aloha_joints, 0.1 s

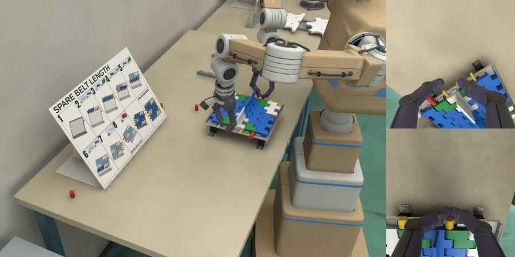R joints 103 -6 -107 104 -69 7 37, 293 -26 922, 0 2 -100, -95 30 0, 0, tips 0 -7 146, 0 4 147. L joints 108 32 -112 93 -71 19 -78, 420 237 967, -3 -14 -99, 65 -76 8, 21, tips 0 19 146, 0 -18 147. Torso joints 529. Base. Camera 384 1375 1830, 10 -78 -61, -99 -12 0
[1.880, 0.564, -1.948, 1.629, -1.232, 0.328, -1.363, 0.16, 0.000, 0.019, 0.146, 0.000, -0.018, 0.147, 1.793, -0.104, -1.865, 1.807, -1.201, 0.116, 0.638, 0.00, 0.000, -0.007, 0.146, 0.000, 0.004, 0.147, 0.529, 0.000, 0.000, 0.000]

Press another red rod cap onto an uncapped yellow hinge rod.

[1.910, 0.482, -1.970, 1.644, -1.250, 0.240, -1.380, 0.16, 0.000, 0.019, 0.146, 0.000, -0.018, 0.147, 1.791, -0.114, -1.867, 1.789, -1.200, 0.118, 0.631, 0.00, 0.000, -0.001, 0.143, 0.000, -0.006, 0.142, 0.530, 0.000, 0.000, 0.000]
